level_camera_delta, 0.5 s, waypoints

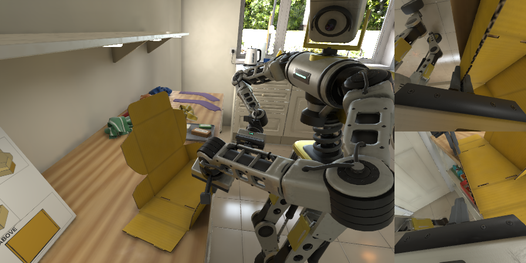R 184 451 778, -42 53 -74, -87 0 50, 0. L 58 445 590, 7 86 50, -89 -18 42, 3. Base. Camera 487, 1 40 92, 100 -2 0

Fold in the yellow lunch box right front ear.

R481497511500498500500 L500501500501500499497 B500500500
